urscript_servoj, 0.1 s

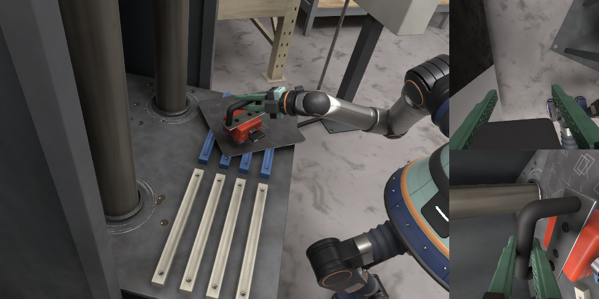R joints -28 25 28 133 -10 -62 -34, 360 -534 690, 64 -66 -39, -16 39 -91, 19. L joints 94 54 -80 81 -89 103 -152, 494 345 788, 0 0 -100, 0 -100 0, 80. Torso joints 105. Camera 712 272 1334, -27 -67 -69, -96 28 10
servoj([-0.4824, 0.4325, 0.4866, 2.3166, -0.1778, -1.0833, -0.6015]) # right
rq_move(196) # right
servoj([1.6489, 0.9369, -1.4043, 1.4173, -1.5584, 1.8044, -2.6544]) # left
rq_move(0) # left
set_torso([0.105])

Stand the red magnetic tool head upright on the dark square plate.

servoj([-0.6511, 0.4477, 0.6737, 2.2872, -0.0284, -0.9270, -0.6145]) # right
rq_move(255) # right
servoj([1.6479, 0.9395, -1.4042, 1.4194, -1.5586, 1.8028, -2.6551]) # left
